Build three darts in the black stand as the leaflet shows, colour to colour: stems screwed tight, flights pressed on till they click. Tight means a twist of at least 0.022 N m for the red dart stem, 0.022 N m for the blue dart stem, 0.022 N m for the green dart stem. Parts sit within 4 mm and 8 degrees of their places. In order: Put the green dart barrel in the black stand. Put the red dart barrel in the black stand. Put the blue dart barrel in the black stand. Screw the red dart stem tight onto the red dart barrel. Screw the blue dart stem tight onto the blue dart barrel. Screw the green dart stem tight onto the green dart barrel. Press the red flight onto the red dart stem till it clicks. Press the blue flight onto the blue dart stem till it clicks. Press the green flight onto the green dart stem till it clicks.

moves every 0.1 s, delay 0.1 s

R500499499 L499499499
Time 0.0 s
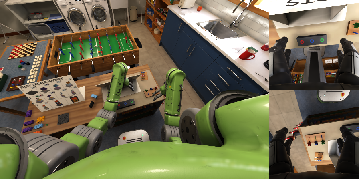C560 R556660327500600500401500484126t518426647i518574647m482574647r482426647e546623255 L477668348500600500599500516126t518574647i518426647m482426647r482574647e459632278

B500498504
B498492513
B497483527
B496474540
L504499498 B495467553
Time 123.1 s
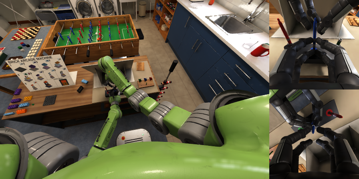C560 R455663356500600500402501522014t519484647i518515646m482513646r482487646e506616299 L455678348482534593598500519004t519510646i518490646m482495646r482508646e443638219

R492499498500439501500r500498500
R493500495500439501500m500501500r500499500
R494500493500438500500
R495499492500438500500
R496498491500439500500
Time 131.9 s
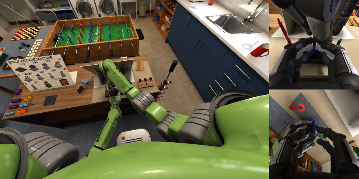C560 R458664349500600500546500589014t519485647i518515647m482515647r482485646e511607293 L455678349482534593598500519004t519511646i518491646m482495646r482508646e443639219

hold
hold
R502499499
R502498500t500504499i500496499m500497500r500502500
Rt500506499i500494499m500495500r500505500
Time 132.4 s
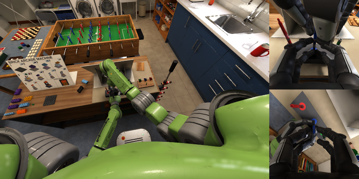C560 R459664349500600500543500590014t519485647i518515647m482515647r482485646e511607293 L455678349482534593598500519004t519511646i518491646m482495646r482508646e443639219

Rt500506500i500494500m500495500
R501500499t500505500i500495500m500495500r500505500
Rt500499500i500495500m500495500r500505500
Ri500500499m500495500r500505500
R501500499500504500500m500496500r500505500
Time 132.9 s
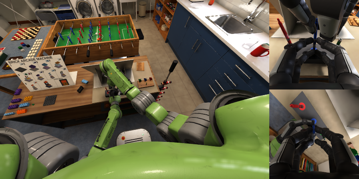C560 R459663350500600500543500590004t519489647i518509647m482508647r482492647e511607293 L455678349482534593598500519004t519511646i518491646m482495646r482508646e443639219

R499500496500525500500t500506498i500495498m500496498r500503498
R496499493500547500500t500509497i500489496m500492495r500508495 Lt500495498i500505498
R494499493500560500500t500510496i500487495m500489494r500510494
R492499494500563500500i500487495
R491500496500563500500
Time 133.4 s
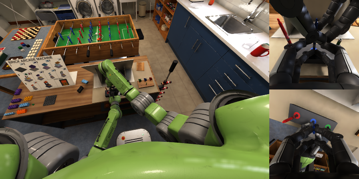C560 R457664348500600500590500545001t519491646i518508646m482505646r482494645e510610292 L455678349482534593598500519004t519511646i518491646m482495646r482508646e443639219

R491499499500563500500t500508497
R492499501500563500500
R492500503500563500500
R493500504500563500500
R495499506501563500500
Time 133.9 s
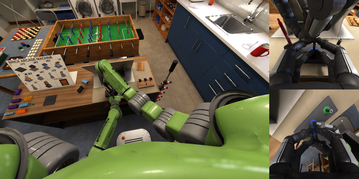C560 R452664348500600499579499439001t519491646i518508646m482505646r482494645e507612294 L455678349482534593598500519004t519511646i518490646m482495646r482508646e443639219

R497499507501563500500
R498500509500563500500
R500499509500564500500
R503499509500564500500
R505500508501563500500
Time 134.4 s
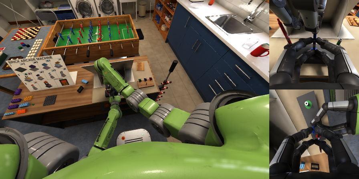C560 R451664352500600499479500402001t519491647i518508646m482505646r482494645e504612298 L455678349482534593598500519004t519511646i518491646m482495646r482508646e443639219

R507500507501563500500
R508500506500563500500
R509500504500563501500
R510500502500563500500
R511500500500563500500
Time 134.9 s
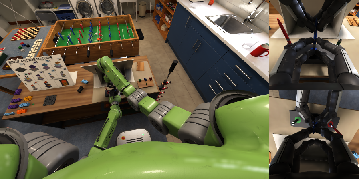C560 R454664356500600500403500476001t519491647i518508646m482505646r482494645e505614300 L455678349482534593598500519004t519511646i518491646m482495646r482508646e443639219

R511500498500563500500
R510500496500563500500
R509500494500563500500
R507500493500559500500t500506498i500491496m500493497r500507497
R505500494500538499500t500502499i500497499m500498499r500502499
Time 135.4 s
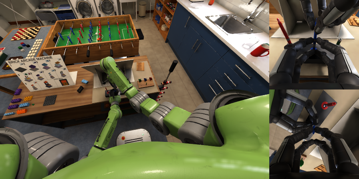C560 R458664354499600500436500577001t519491647i518508647m482505646r482494645e508618298 L455678348482534593598501518004t519511646i518491646m482495646r482508646e443639219

Rt500499500i500501500m500501500r500499500
R500500500500496500500t500499500i500501500m500501500r500499500
R499500502500484500500t500498500i500502500m500502500r500498500
R497499503500465500500t500498500i500502500m500502500r500498500
R495498504500448500500t500495500i500505500m500506500r500495500
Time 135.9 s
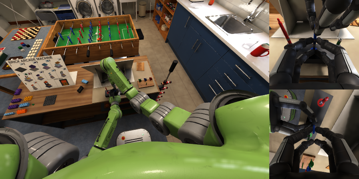C560 R459664354500600500443500582006t519489647i518510647m482508646r482492646e508619298 L455678349482534593598500519004t519511646i518491646m482495646r482508646e443639219

R493499504500440500500t500497499m500506500r500495500
R492499503500439500500t500498500r500495501
R492498501500438501500m500503501
R492499499500438501500
R492499496500439501500
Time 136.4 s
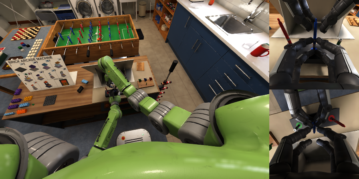C560 R455664356500600500401500489014t519485647i518515647m482514646r482486646e506615300 L455678348482534593598500519004t519511646i518491646m482495646r482508646e443639219

R493499495501439500500m500501500
R494499493501438500500
R495499491500438500500
R497499491500439500500
R500499491500439500500
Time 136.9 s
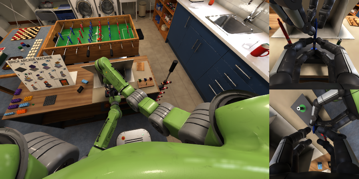C560 R451664353500600500464500407014t519485647i518515647m482515647r482486647e504613298 L455678348482534593598500519004t519511646i518491646m482495646r482508646e443639219

R502499490500438500500
R503499490500438500500
R505500491500438500500
R506499492500439500500e507495493 Le500501501
R508499493500438500500
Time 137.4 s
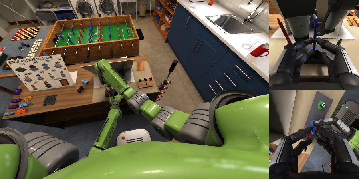C560 R452664349500600500566500425014t519485647i518515647m482515647r482486647e505613295 L455678348482534593598500519004t519511646i518491646m482495646r482508646e443639219

R509499495500438500500
R510500497500439500500
R510499499500439500500
R510499501500438500500 Li500505499
R510499503500438500500
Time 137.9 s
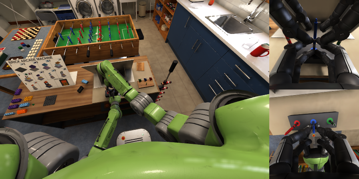C560 R456664347500600500597500524014t519485647i518515647m482515647r482486647e509611292 L455678349482534593598500519004t519511646i518491646m482495646r482508646e443639219

R509499505500439500500
R507499505500444500500
R504499504500463500500
R502500501500484500500
R501499500
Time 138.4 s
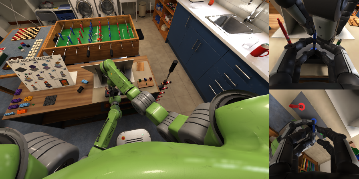C560 R459664350500600500544500590014t519485647i518515647m482515647r482486647e511607293 L455678349482534593598500519004t519511646i518490647m482495646r482508646e443639219

hold
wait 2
R500500500
Rt500503500i500496500m500497500r500503500
Rt500506500i500494500m500495500r500505500
Rm500495500r500505500
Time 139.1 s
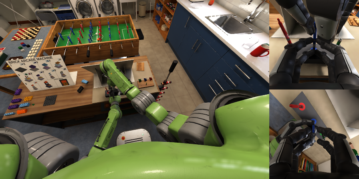C560 R459664350500600500543500590013t519486647i518514647m482515647r482486647e511607293 L455678349482534593598500519004t519511646i518490647m482495646r482508646e443639219

Rt500506500i500494500m500495500r500505500
Rt500501500i500494500m500495500r500505500
Ri500499499m500495500r500505500
R500500499500504500500t500504498i500495498m500498499r500502499
R498500496500525500500t500509497i500491496m500494497r500506497
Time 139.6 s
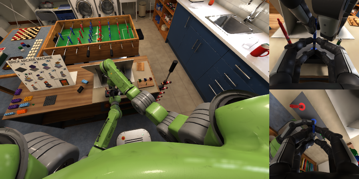C560 R459664350500600500543500590004t519489648i518509648m482508647r482493647e511607293 L455678349482534593598500519004t519511646i518490647m482495646r482508646e443639219

R496499494500548500500t500512495i500486494m500489494r500511494
R494500493500560500500
R492500494500562500500
R491499496500563500500t500509496
R491499499500563500500
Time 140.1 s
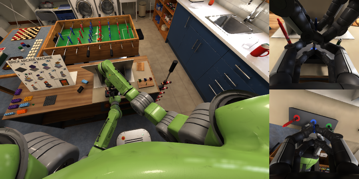C560 R456664348500600500594500534001t519492647i518509647m482506646r482495646e509610293 L455678349482534593598500519004t519510646i518490647m482495646r482508646e443639219

R492500501500563500500
R492500503500563500500
R493500504500563500500
R495500506500563500500
R497499507500564500500
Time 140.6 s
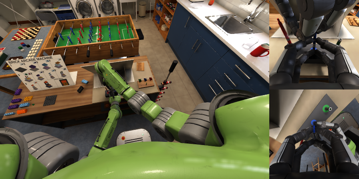C560 R451664349500600500572500431001t519492647i518509647m482506646r482495646e506612295 L455678349482534593598500519004t519510646i518491647m482495646r482508646e443639219

R499499508500564500500
R500500509501563500500
R502500509501563500500
R505499508500563500500
R507499507500563500500
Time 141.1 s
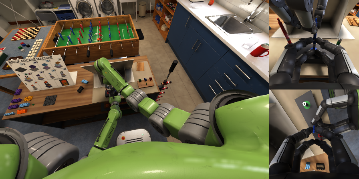C560 R450664353500600500468500405001t519492647i518509647m482506646r482495646e503612298 L455678348482534593598500519004t519511646i518491647m482495646r482508646e443639219

R508500506500563500500
R509500504501563500500
R510500501501563500500
R511500499500563500500
R511500498500563500500 Li500506497
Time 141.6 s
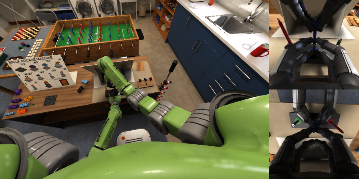C560 R454664356500600500401500487001t519492647i518509647m482506646r482495646e505614300 L455678348482534593598500519004t519510646i518491647m482495646r482508646e443639219

R510500496500563500500
R509500494500563500500
R507499493500559500500t500507497i500489496m500493497r500507497
R504500494500539500500t500502499i500496499m500498499r500502499
R502500497t500499500i500501500m500501500r500499500
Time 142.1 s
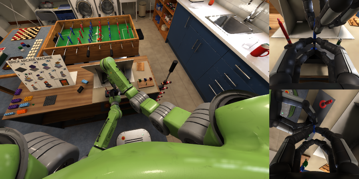C560 R458664354500600500444500583001t519492647i518509647m482506646r482495646e508619298 L455678348482534593598500519004t519510646i518490646m482495646r482508646e443639219

R500500500500496500500t500499500i500501500m500501500r500499500
R499500502500483500500t500498500i500502500m500502500r500498500
R497499503500465500500t500498500i500502500m500502500r500498500
R495499504500449500500t500494500i500506499m500506500r500494500
R493499504500440500500t500496499i500504499r500494500
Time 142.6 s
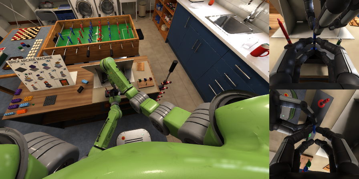C560 R458664355500600500436500577007t519489647i518512648m482509646r482492646e508618298 L455678348482534593598500519004t519510646i518491646m482495646r482508646e443639219

R492498503500438500500r500495500
R492498501500438501500m500503501r500497501
R492499498500438501500
R493499497501439501500
R493499495501439500500r500499500
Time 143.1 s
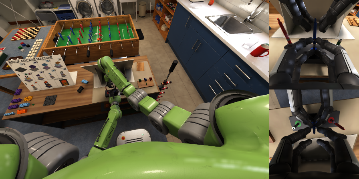C560 R454664356500600499402500479014t519485646i518515647m482514647r482486647e505614300 L455678348482534593598500519004t519510646i518491646m482495646r482508646e443639219

R494499493500439500500
R495499492500438500500
R497499491500438500500
R499499490500438500500
R501499490500438500500
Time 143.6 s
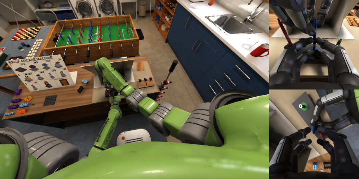C560 R450664353500600500474500404014t519485646i518516647m482515647r482485647e504612298 L455678348482534593598500519004t519510646i518491646m482495646r482508646e443639219

R504499490500439500500
R505499491500439501500
R507499492500438500500
R508500493500438500500
R509499495500439500500
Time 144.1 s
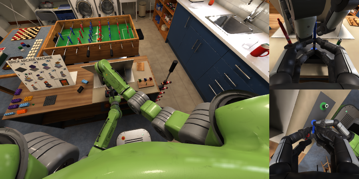C560 R452664349500600500574500433014t519485646i518516647m482515647r482485647e506612295 L455678349482534593598500519004t519510646i518491646m482495646r482508646e443639219

R510499497500439500500
R510499499500438500500
R510499501500438500500
R510499503500439500500
R509499505500439500500
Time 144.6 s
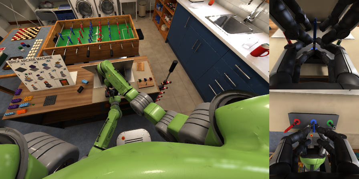C560 R456664348500600500594500535014t519485646i518516647m482515647r482485647e510611292 L455678349482534593598500519004t519510646i518491646m482495646r482508646e443639219

R507499506500443500500
R504500504500463500500
R502500501500485500500
R501499499500497500500
hold
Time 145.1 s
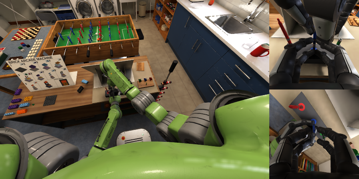C560 R459664350500600500543500590014t519485646i518516647m482515647r482485647e511608293 L455678349482534593598500519004t519510646i518491646m482495646r482508646e443639219

hold
hold
R500499500
R500499501t500502501i500497500m500497500r500503500
Rt500504501i500495500m500494500r500505500
